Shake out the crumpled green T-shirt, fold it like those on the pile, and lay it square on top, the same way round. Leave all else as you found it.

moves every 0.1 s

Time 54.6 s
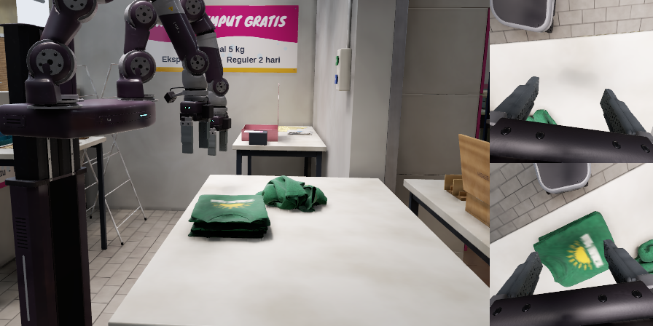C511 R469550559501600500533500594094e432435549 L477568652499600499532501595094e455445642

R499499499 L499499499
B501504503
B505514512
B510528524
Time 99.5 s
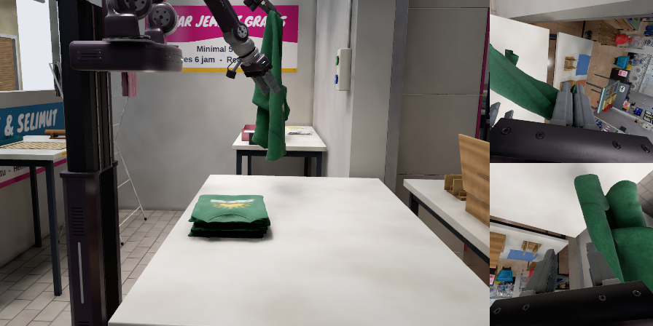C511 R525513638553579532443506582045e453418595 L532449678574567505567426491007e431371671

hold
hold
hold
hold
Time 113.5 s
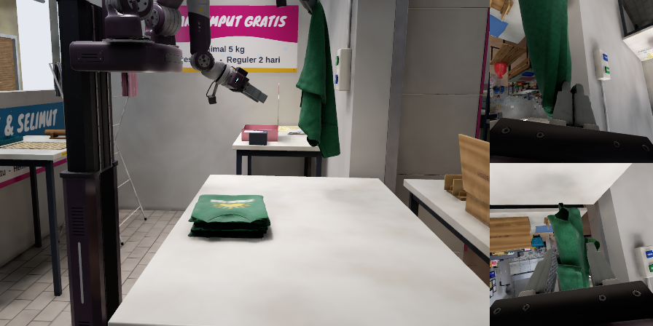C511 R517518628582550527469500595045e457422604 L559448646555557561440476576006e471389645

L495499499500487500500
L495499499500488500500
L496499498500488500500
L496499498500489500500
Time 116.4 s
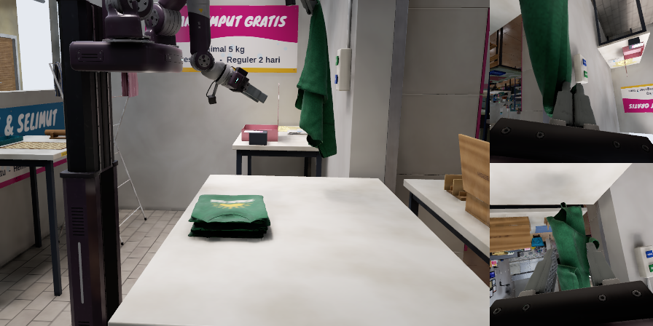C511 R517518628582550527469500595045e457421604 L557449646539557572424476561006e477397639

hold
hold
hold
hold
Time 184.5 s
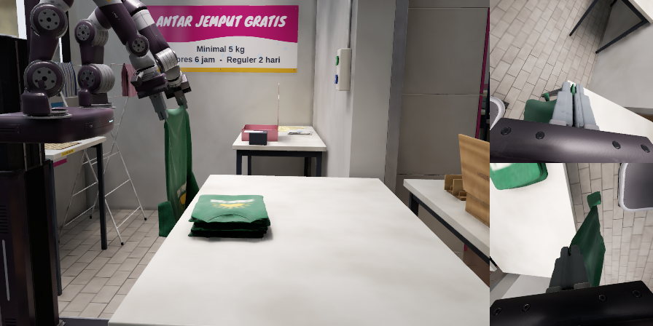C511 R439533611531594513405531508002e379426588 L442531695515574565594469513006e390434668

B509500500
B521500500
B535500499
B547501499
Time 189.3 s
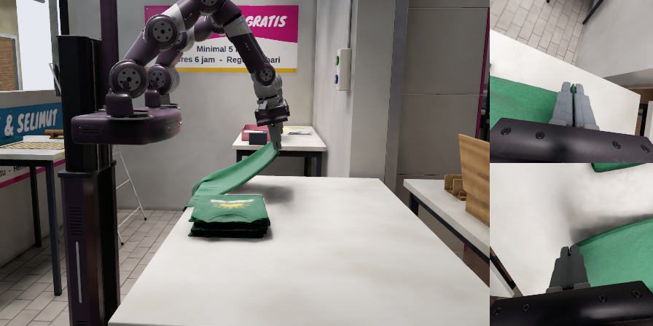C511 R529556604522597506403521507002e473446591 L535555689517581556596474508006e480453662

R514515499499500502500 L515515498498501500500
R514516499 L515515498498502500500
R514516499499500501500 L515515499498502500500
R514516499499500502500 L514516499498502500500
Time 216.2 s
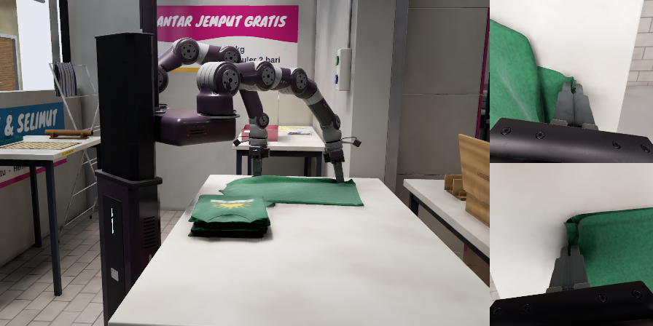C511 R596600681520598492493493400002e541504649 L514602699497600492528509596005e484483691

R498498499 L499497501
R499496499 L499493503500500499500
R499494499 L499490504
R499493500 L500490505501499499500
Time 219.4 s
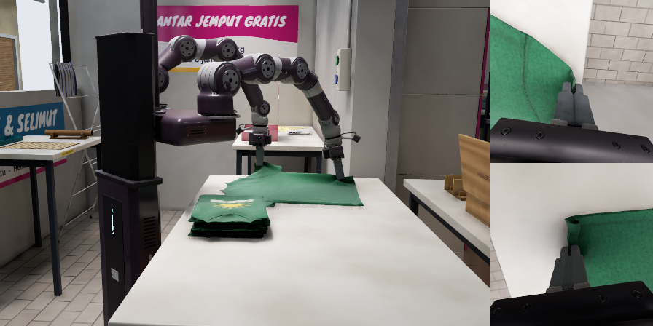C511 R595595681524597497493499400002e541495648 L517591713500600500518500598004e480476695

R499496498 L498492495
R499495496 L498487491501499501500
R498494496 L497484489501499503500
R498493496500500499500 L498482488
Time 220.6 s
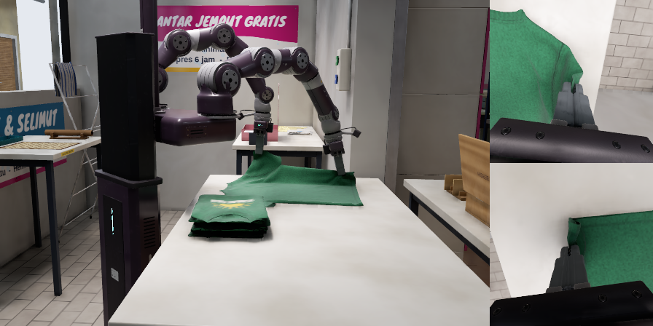C511 R595590676526597499493500400002e541486645 L515576698492600501515500599004e478464684

R498497493 L496494480500498503500
R498496493 L496494480500498503500
R498496492 L496495480500498502500
R498497492500500501500 L496496480500498502500
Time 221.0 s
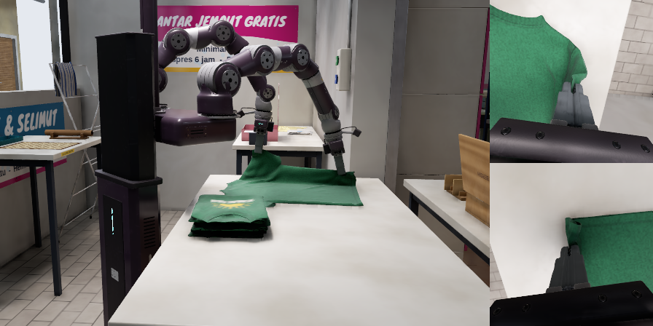C511 R594589673526597499493500400002e541484644 L514574690488599501513500599004e478462679

R498498493 L496497479500498502500
R498498493 L496497480500499502500
R498498493 L496498481500499502500
R497499493500500501500 L496500481500498502500
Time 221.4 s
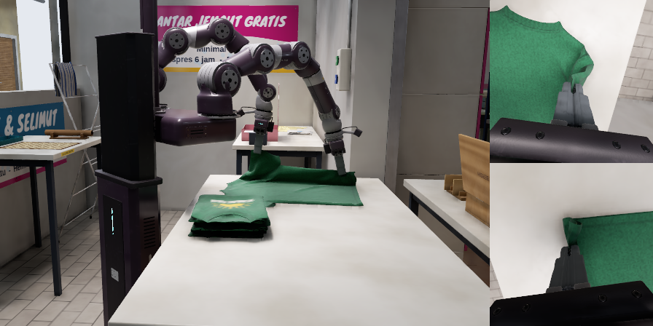C511 R594589670525597499493500400002e542482642 L513573682485599502510500599004e479461674

R498499493 L496502481500498502500
R498499494 L497504482500498502500
R498500494 L497505481
R498500494500500501500 L496507481500498501500
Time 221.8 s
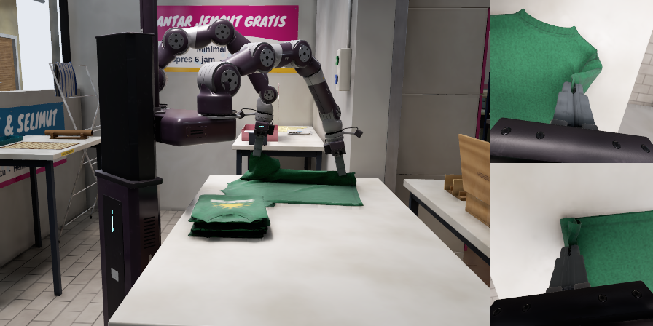C511 R594589667524597499493500400002e542481641 L512575674482598502508499600004e480462670

R498501494 L496509482500498501500
R498501494 L497510482500498502500
R498501493500500501500 L497510483
R498501493 L496510483500499501500
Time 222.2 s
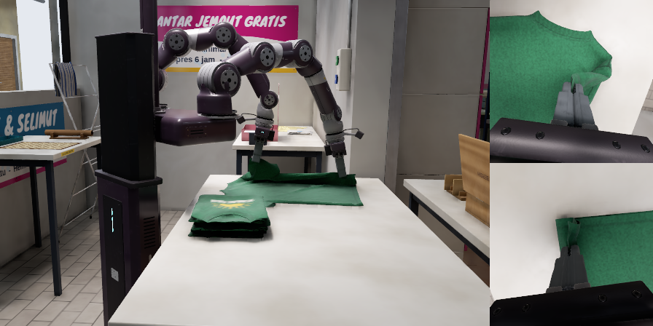C511 R593590665523597499493500400002e543481640 L511579667480598502505499600004e482466665

R498501494 L496510484500498501500
R497501495500500501500 L496510484500498501500
R497502495 L497511485500499501500
R498502495 L497512486500499501500
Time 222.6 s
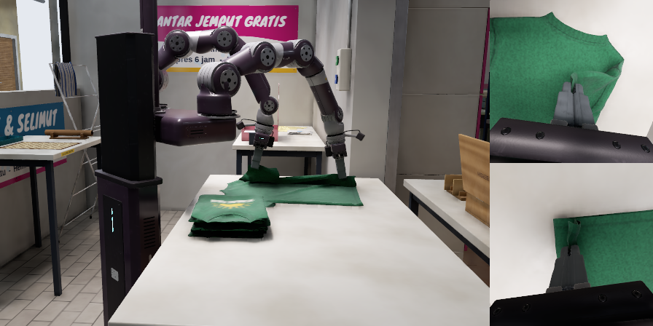C511 R593591662521598499493500400002e544481638 L510584660478597502503498600004e484469661

R498503495500500501500 L497513487
R498503495 L497513487500498500500
R498504495501500501500 L497514488
R498504495501500501500 L497515488500499500500
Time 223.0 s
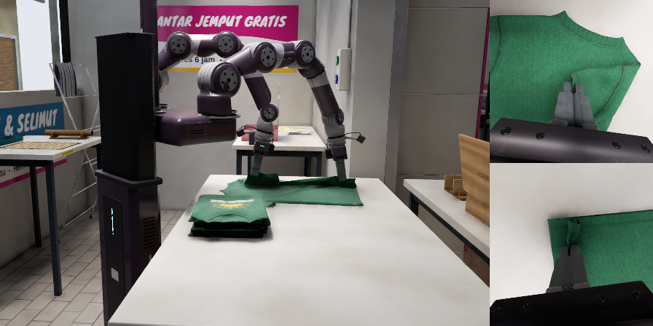C511 R593593660519598499493501400002e545482637 L509590654477597502501498600004e486474657

R498504495500500501500 L497515488500499500500
R498503496 L497511490
R498501497500500501500 L497507493500499500500
L498504496
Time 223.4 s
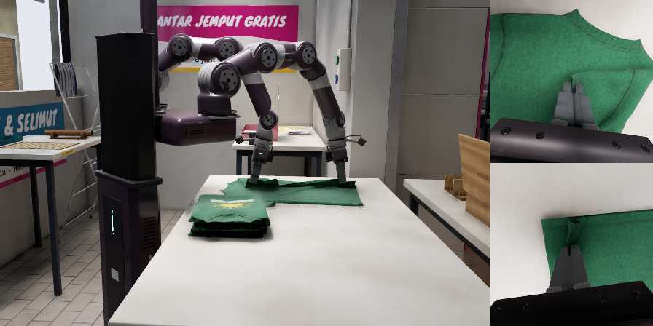C511 R592595658518598499493500400002e546483637 L508595650476597502500497600004e487479654

R499499500
hold
hold
hold
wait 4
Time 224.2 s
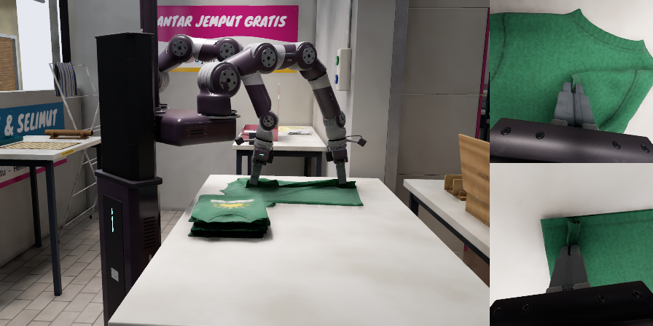C511 R592595658517598499493501400002e546483636 L508596650476597502500498600004e487479654

R498500496500500500516 L498500496500500500513
R498500492500500500533 L498501491500500500530
R498500489 L498500488
R498499487 L498499487
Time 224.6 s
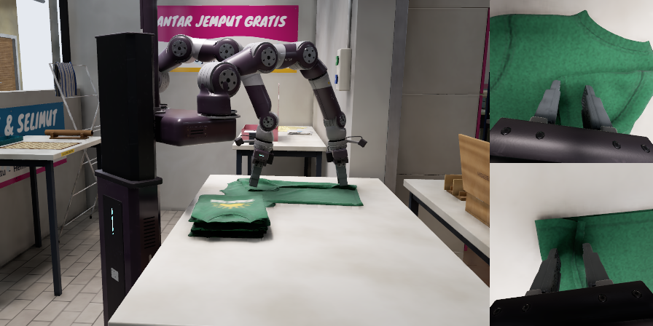C511 R592595656517598499493501400035e547482635 L508596647476597502500497600034e487480652

R497499486 L498499486
R497497485 L497498486
R498495485 L497496486
R498493486500500499507 L497493486499500500508
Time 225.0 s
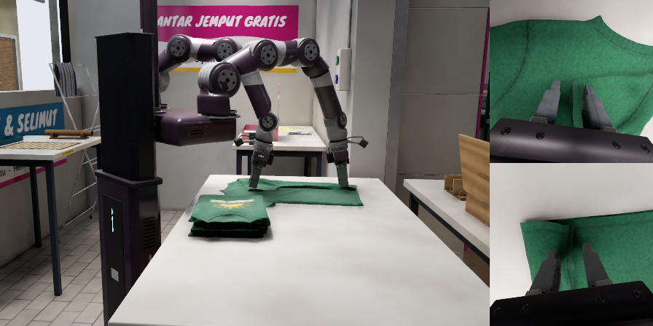C511 R592595650517598499493501400035e547480632 L508596642476597503500497600034e486479648

R498487489 L498488488
R498480491500500500508 L498480491500500500508
R498470494 L498471494
R498463496 L498464496
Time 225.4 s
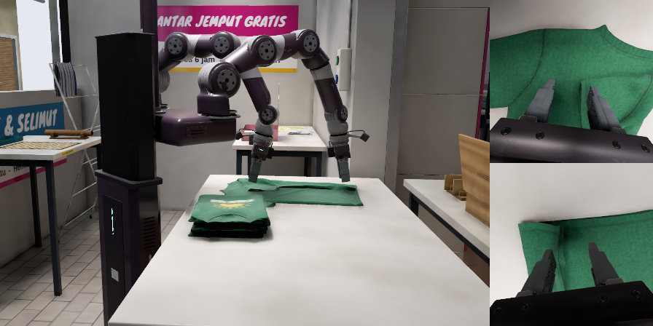C511 R591587645518598500493501400050e546472628 L507588637476597502500497600050e484473646

R498459498 L498459498
R499459499 L498459499
R499465500 L498465500
R499473500 L499473501
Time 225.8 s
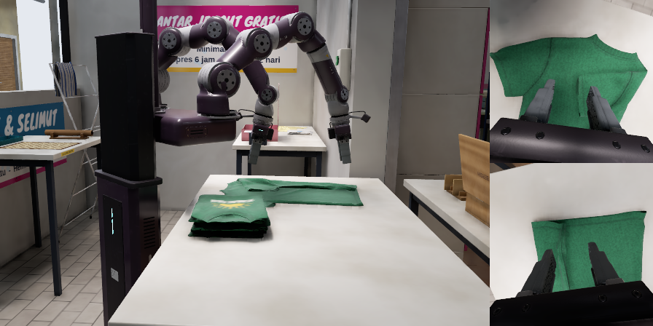C511 R591571645518598500493501400050e541461625 L507572636476597502500498600050e478462647

R499485500 L499485501
L499494500500500500500
R499498501 L499499500
hold
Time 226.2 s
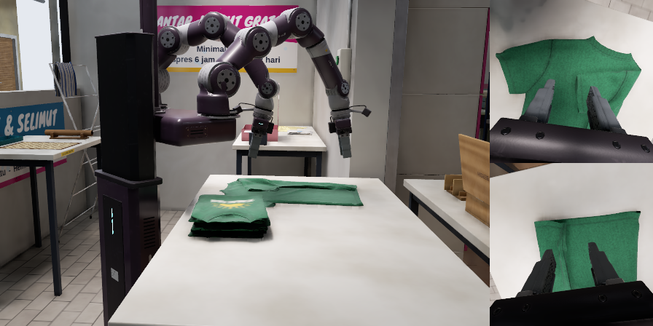C511 R591567645518598500493501400050e540458625 L507568636476597502500498600050e477459648

hold
hold
B498498500
B490491500
B479482500
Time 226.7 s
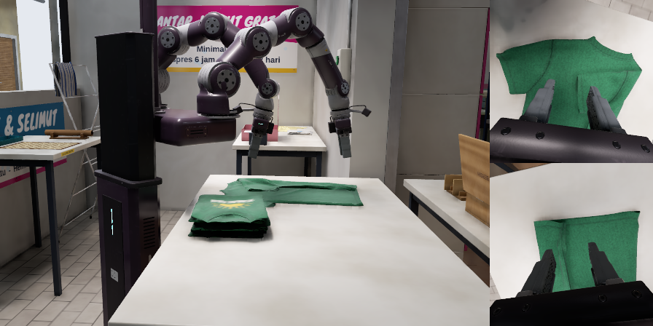C511 R591567644518598499493501400050e539458623 L507568636476597502500498600050e477459646

B469472499
B461465499
B456460499
B453458498
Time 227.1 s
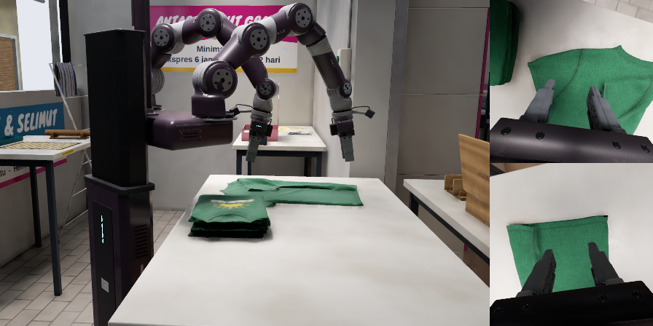C511 R589567625518598500493501400050e537458602 L505568617476597502500498600050e474459625

B454459498
B457462499
B464468499
B471475499
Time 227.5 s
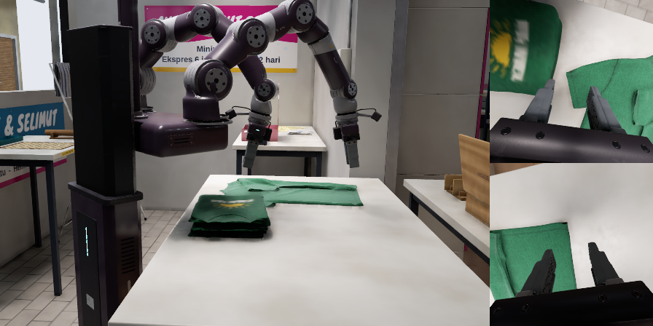C511 R586567597518598500493501400050e535458578 L503568589476597503501498600050e472459601

B482484499
hold
hold
hold
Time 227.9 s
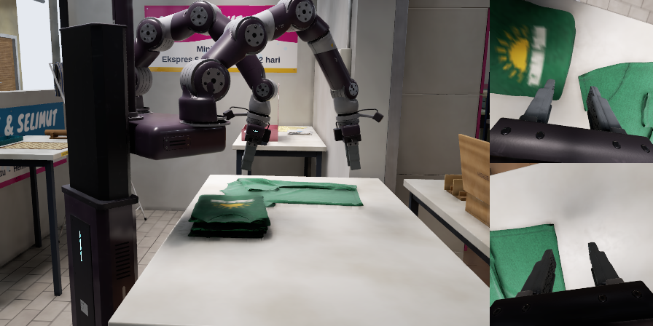C511 R586567590518598500492501400050e534458572 L502568583476597503501497600050e471459595

hold
hold
hold
hold
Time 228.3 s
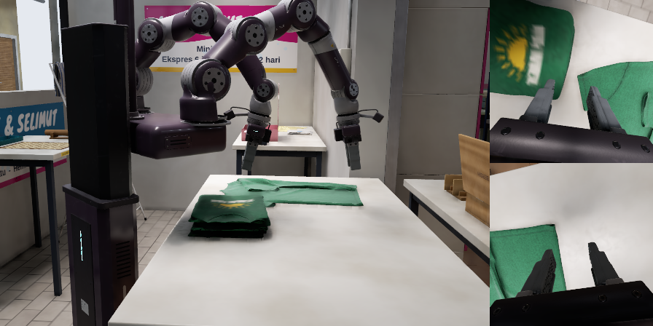C511 R586567591518598500492501400050e534458572 L502568583476597502501498600050e472459595

R499499501
hold
hold
R499499500 L499500500
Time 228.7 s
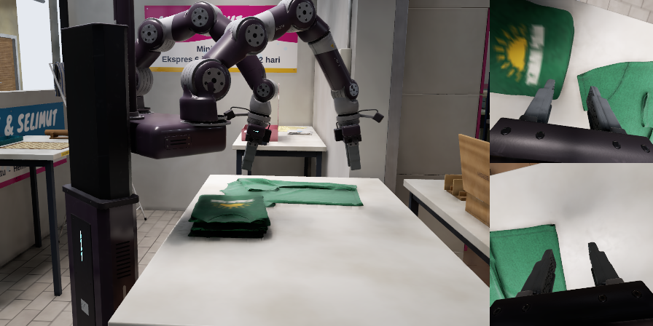C511 R586567591518598499492501400050e534458572 L502568584476597502501498600050e472459595

R499502502 L499502502501498498500
R499506505501501501497 L500506506501495496497
R499511509502501502500 L501510512501492494500
R500514512503501502500 L501513516502489492500
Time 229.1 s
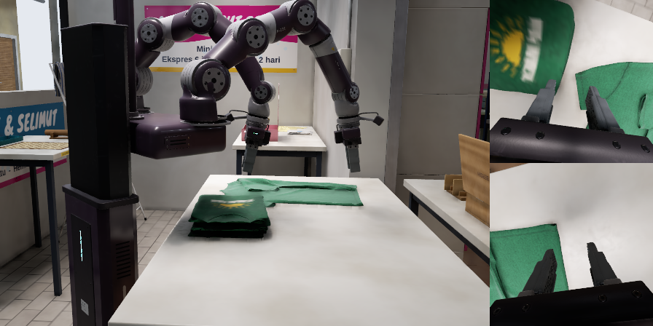C511 R586570593516599501491502400047e536461573 L503571586481598502494497600047e472460597

R501515513503502502500 L502514516502488491500
R501515513503502502500 L502514515503488490497
R500516511503501502500 L502515512503489490500
R499517509502501502500 L501517509503489491500
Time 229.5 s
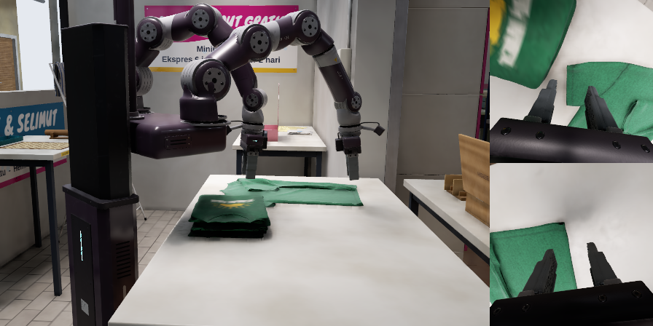C511 R587577599513599504489506401047e539468576 L504578592493600504476495597044e471461599

R499518507502501502500 L501518505502493494500
R499519506 L500520502501497497500
R500520505 L499522500500499499500
R499521505 L500523500
